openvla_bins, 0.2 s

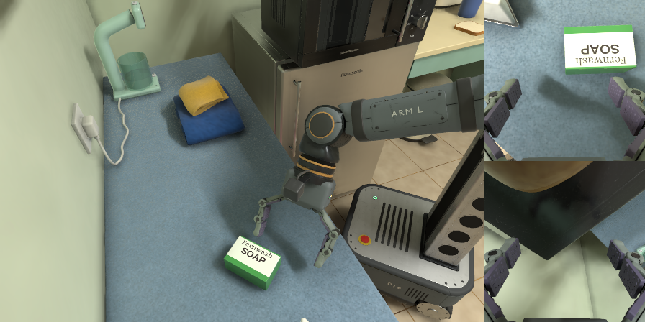R 114 -696 963, -4 67 74, -45 65 -62, 106. L 80 159 551, -28 94 20, -84 -34 41, 106. Camera 533, -6 -71 -70

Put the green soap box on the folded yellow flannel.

128 128 128 128 128 128 255 111 128 130 127 127 128 255
